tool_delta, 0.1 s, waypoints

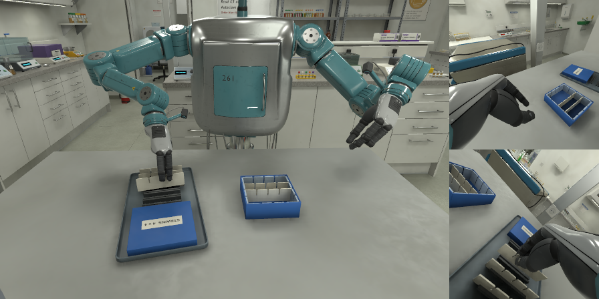R -159 376 639, 2 100 -9, 22 -9 -97, 0, tips 15 39 124, 22 52 126, 4 53 125. L 316 269 617, -57 81 15, 15 -7 99, 5, tips 15 -32 125, 16 -61 126, 6 -43 75. Base. Camera 438, 0 42 91, 100 0 0

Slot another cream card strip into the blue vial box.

R556530462500500500501t501506498i499495498m500498499 L500500500500498500501t500500499i500500500m500500500 B500500500
